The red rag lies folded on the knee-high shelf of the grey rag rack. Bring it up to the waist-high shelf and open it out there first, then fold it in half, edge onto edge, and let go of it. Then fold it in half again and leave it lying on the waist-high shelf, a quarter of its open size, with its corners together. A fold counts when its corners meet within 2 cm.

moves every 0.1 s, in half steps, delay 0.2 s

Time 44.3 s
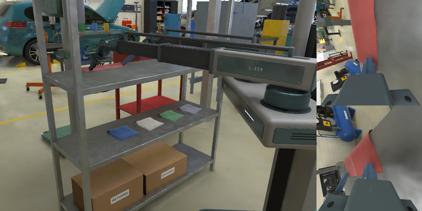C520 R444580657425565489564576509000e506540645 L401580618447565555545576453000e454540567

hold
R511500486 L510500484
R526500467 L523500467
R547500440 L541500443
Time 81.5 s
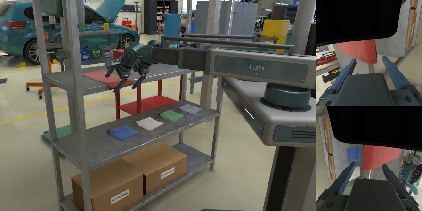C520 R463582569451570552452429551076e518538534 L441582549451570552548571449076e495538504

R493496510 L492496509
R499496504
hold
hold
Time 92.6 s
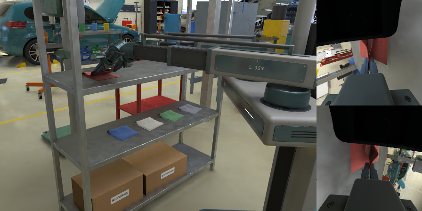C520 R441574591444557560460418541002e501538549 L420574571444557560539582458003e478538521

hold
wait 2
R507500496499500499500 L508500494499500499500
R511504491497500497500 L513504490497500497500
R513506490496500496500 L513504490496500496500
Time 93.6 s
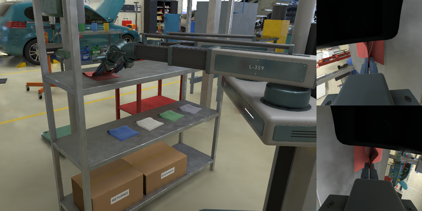C520 R443576590445560558459420543002e502538548 L422576570445560558541580456003e479538520

hold
hold
hold
R503496500
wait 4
R501498499500500500522 L503498500500500500521
hold
hold
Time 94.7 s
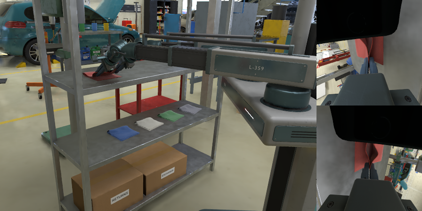C520 R443576590445560558459420543002e502538548 L422576570445560558541580456003e479538520

hold
hold
hold
R501496499500500500504 L503496497500500500504
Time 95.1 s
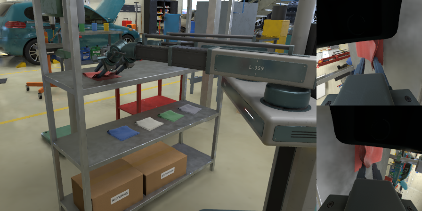C520 R443576590445560558458420543024e502538548 L422576570445560558541580456024e479538520

R504496496 L504496496
R510496490 L510496490
R529496473 L528496471
R546494455 L546494452
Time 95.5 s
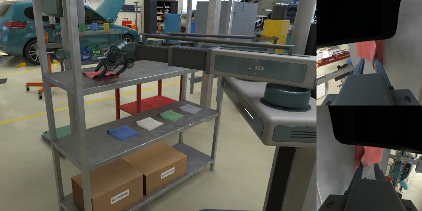C520 R444576589445560558458420543028e503538548 L423576569445560558541580456028e480538519

R548484449504500504500 L548484449504500504500
R540474458509500508500 L540472458509500508500
R528468471512500511500 L526468473512500511500
R517470483510500513500 L515468484512500511500
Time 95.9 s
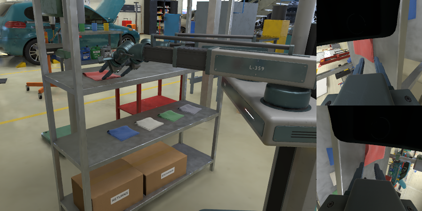C520 R453574580443556560461417541028e513538539 L432573559443556560538583459028e490538509

R507480493 L508480491507500507500
R503490497503500503500
hold
R501498499
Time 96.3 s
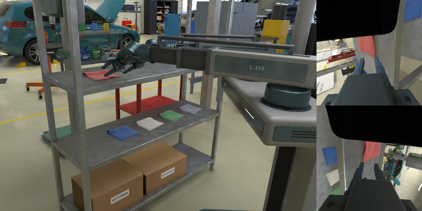C520 R455570577441550563466414537028e517538536 L434569557441550563534586463028e494538505

hold
R503490500 L501490499
R503478500e500482500 L501476499e500482500
R501462499e500466500 L503462500e500466500
R501450499e501458499 L503450500e501458499
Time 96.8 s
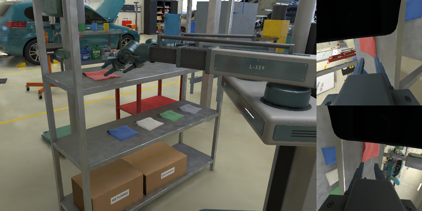C520 R455568577441550563465413536028e517536536 L434568557441550563534587463028e494536505

R503440500e503456497 L503440500e503456497
R504442498e503456497 L501442499e503456497
R503446497e501456499 L503446497e501456499
R501448499e499456499 L501446499e501456499
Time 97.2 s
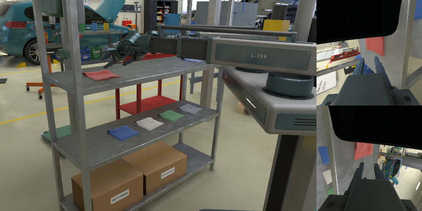C520 R455557577440549563466413535028e518526536 L434557557440549564533587464028e494526505

R501448499e500456500 L501446499e501456499
R503448500e500456500 L503448500e500456500
R503448500e500456500 L504448498e500456500
R501448499e500456500 L503448500e501456499
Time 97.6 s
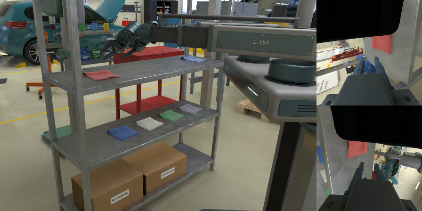C520 R455547577440549564466413535028e518516536 L434547557440548564533587464028e494516505

R501452499e499456499 L501450499e500456500
R501462499e496458502 L501460499e497458503
R503476500e499474501 L501476499e499474501
hold
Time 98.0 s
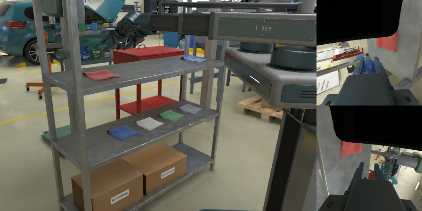C520 R455538577441550563466413536028e517506536 L434538557440550563534587464028e494506505

hold
hold
L504496498
hold
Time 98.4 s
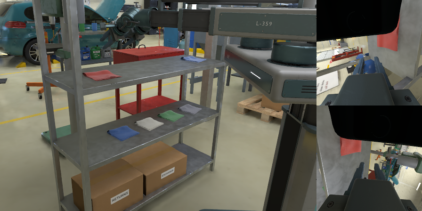C520 R455537577441550563465414536028e517505536 L434537557441550563534587463028e494505506

hold
hold
hold
hold
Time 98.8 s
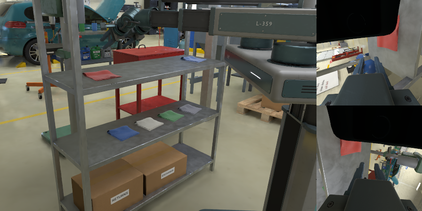C520 R455537577441550563465413536028e517505536 L434537557441550563534587463028e494505505

hold
hold
hold
hold
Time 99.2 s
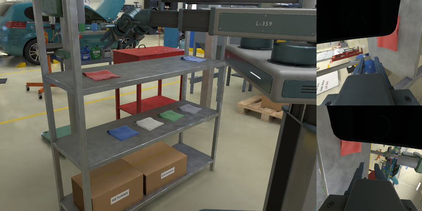C520 R455537577441550563465413536028e517505536 L434537557441550563534587463028e494505505

hold
hold
hold
hold
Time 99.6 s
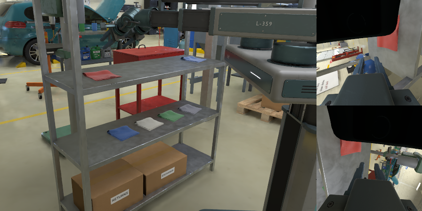C520 R455537577441550563465413536028e517505536 L434537557441550563534587463028e494505505

done
